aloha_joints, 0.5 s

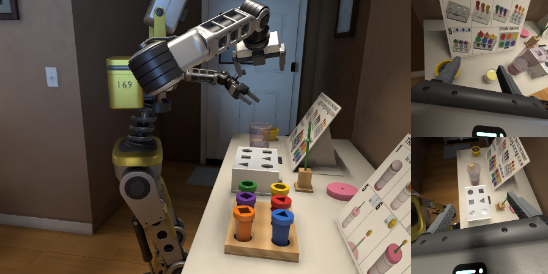R joints 70 99 -40 128 -44 65 -41, 327 -240 1212, 37 69 -63, 93 -34 17, 110. L joints 28 77 -34 92 -51 43 -61, 513 356 1014, 61 -62 -50, -71 -70 0, 76. Torso joints 451. Base. Camera 4 -1140 1274, 17 95 -27, 98 -17 1
[0.490, 1.352, -0.592, 1.605, -0.896, 0.742, -1.072, 0.69, 1.224, 1.737, -0.701, 2.239, -0.773, 1.137, -0.716, 1.00, 0.451, 0.000, 0.000, 0.000]

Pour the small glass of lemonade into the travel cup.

[0.576, 1.090, -0.627, 1.304, -0.915, 1.137, -1.434, 0.69, 1.223, 1.736, -0.701, 2.239, -0.773, 1.137, -0.716, 1.00, 0.451, 0.000, 0.000, 0.000]
